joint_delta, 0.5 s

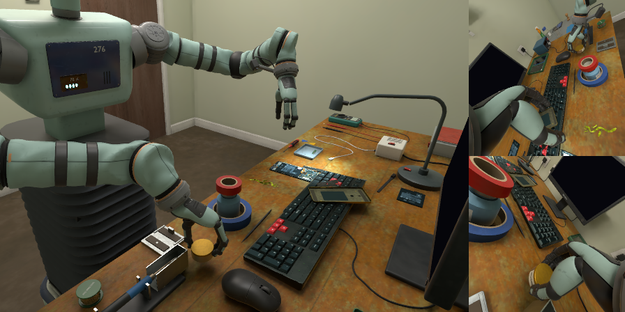R joints 72 44 -74 92 61 -60 68, 577 -75 44, 0 0 -100, 91 42 0, 37, tips 13 12 105, 18 61 105, 3 62 106. L joints 53 65 -23 99 108 -95 24, 544 282 207, -8 6 -99, -76 64 10, 50, tips 12 -8 105, 17 -71 105, 3 -71 105. Torso joints 205. Camera 873 -407 456, -52 74 -43, 81 59 4

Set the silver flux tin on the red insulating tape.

R598490524565610363585485t500511499i500495500m500496499 L500500500500500500500501t500500500i500500500m500500500
